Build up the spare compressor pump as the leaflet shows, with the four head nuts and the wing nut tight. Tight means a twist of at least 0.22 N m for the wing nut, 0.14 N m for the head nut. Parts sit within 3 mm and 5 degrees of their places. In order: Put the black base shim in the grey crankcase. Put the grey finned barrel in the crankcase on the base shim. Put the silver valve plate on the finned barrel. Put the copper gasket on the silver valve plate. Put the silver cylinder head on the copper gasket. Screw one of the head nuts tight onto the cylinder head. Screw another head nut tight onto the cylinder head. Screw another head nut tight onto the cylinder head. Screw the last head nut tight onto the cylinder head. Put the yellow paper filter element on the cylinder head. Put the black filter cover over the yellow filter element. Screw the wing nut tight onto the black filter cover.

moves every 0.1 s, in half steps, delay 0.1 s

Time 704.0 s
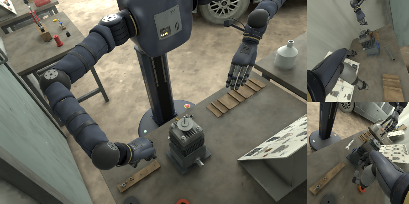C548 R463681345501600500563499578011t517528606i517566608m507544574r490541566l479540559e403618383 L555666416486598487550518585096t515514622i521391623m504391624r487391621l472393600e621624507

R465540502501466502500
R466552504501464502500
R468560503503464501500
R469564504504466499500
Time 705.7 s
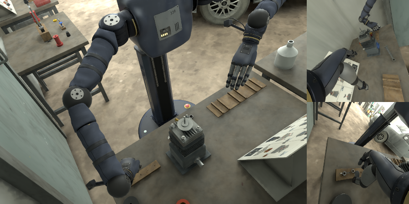C548 R443718347500600506497494600011t517528606i517566608m507544574r490541566l479540559e416634379 L555666416486598487550518585096t515514622i521391623m504391624r487391621l472393600e621624507

R502502499
R502504499
R502508499
R502512499
R502516499
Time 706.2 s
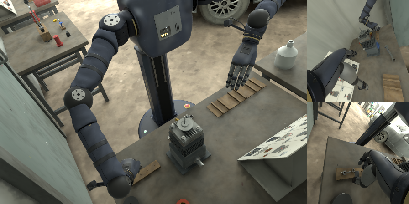C548 R443719347500600506498494600011t517528606i517566608m507544574r490541566l479540559e417635379 L555666416486598487550518585096t515514622i521391623m504391624r487391621l472393600e621624507

R502518499
R502516496
R501516497
R500516500
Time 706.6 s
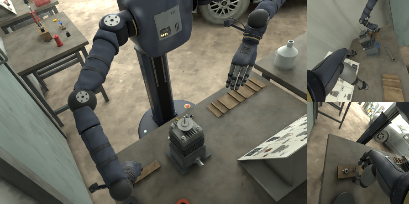C548 R444723346500600506498494600011t517528606i517566608m507544574r490541566l479540559e419637378 L555666416486598487550518585096t515514622i521391623m504391624r487391621l472393600e621624507

R500512500e509500499
R500508500
R499504498
hold
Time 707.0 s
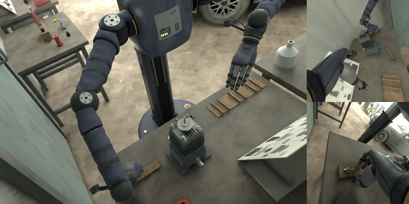C548 R444725346500600506497494600011t517528606i517566608m507544574r490541566l479540559e421638378 L555666416486598487550518585096t515514622i521391623m504391624r487391621l472393600e621624507

R500500500
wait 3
R500502500
hold
R500502500
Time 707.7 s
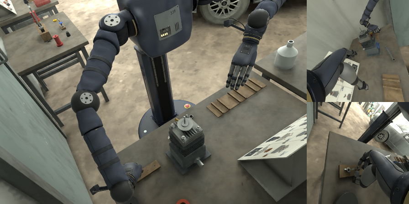C548 R444726346500600506497494600011t517528606i517566608m507544574r490541566l479540559e421638378 L555666416486598487550518585096t515514622i521391623m504391624r487391621l472393600e621624507

R501502502
R501502502
R500502500
Rt500499500
hold
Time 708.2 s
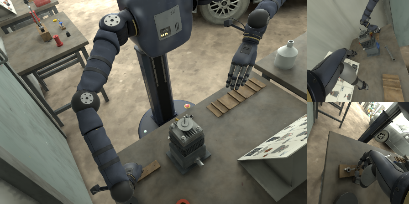C548 R444726346500600506498494600011t517529606i517566608m507544574r490541566l479540559e422639378 L555666416486598487550518585096t515514622i521391623m504391624r487391621l472393600e621624507

R498502501
Rt501499501
R500502500
hold
R498502501t501504501i501494500
R497502502t500504501
R495502503500500500500t500504500i501494499
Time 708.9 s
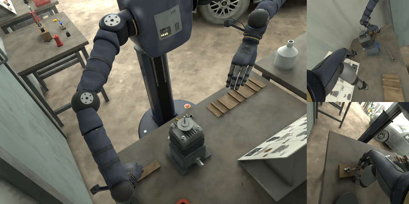C548 R444726346500600505497495600008t517530606i518563608m507544574r490541566l479540559e421639378 L555666416486598487550518585096t515514622i521391623m504391624r487391621l472393600e621624507

Rt500503500i500494500
R498502501i500495500
Rt500499500i500500499
Rt500500499i500499498m500500499r500500499l500500499
